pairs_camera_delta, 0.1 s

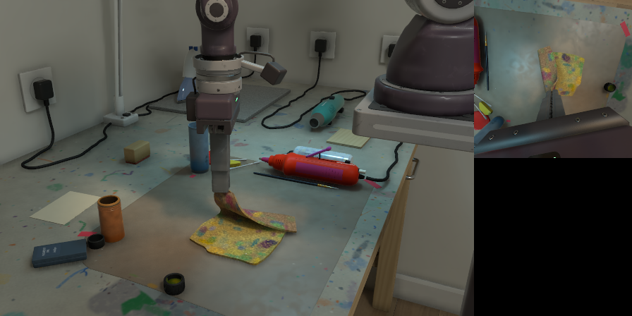R -24 37 711, 1 92 38, -11 38 -92, 2. Camera 381, -1 -92 -38

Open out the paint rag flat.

position x=+1 y=-15 z=+32 rotation rx=+0.4 ry=-8.4 rz=-3.2 grip=-2
